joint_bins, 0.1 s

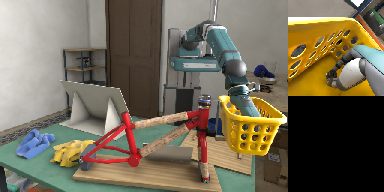R joints -1 75 45 23 0, 837 23 937, 0 0 -100, 100 1 0, 9, tips 14 29 125, 16 61 125, 7 44 70. Torso joints 756. Base. Camera 1439 -322 1234, -97 2 -26, 2 100 2

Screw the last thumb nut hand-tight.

128 128 128 128 128 27 127 121 129 127 135 130 128 128 128 128 128 128 128
